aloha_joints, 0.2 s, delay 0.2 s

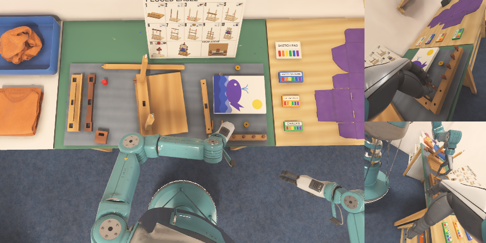R joints 44 71 -44 103 107 -69 -62, 410 -321 140, 0 0 -100, 16 99 0, 96, tips 15 -12 123, 21 106 124, 4 106 125. L joints 59 18 -70 103 23 -84 66, 496 7 107, 0 -6 -100, -99 14 -1, 5, tips 15 -37 124, 25 -58 126, 6 -56 125. Torso joints 330. Base. Camera 306 129 1154, 16 6 -98, 37 -93 0
[1.024, 0.314, -1.229, 1.793, 0.405, -1.461, 1.148, 0.05, 0.015, -0.037, 0.124, 0.025, -0.058, 0.126, 0.006, -0.056, 0.125, 0.760, 1.243, -0.763, 1.792, 1.863, -1.208, -1.084, 1.00, 0.015, -0.012, 0.123, 0.021, 0.106, 0.124, 0.004, 0.106, 0.125, 0.330, 0.000, 0.000, 0.000]

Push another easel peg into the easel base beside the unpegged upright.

[1.024, 0.534, -0.977, 1.999, 0.651, -1.390, 1.163, 0.00, 0.016, -0.047, 0.121, 0.022, -0.051, 0.123, 0.006, -0.052, 0.124, 0.760, 1.242, -0.763, 1.793, 1.862, -1.208, -1.084, 1.00, 0.015, -0.012, 0.123, 0.021, 0.106, 0.124, 0.004, 0.106, 0.125, 0.330, 0.000, 0.000, 0.000]
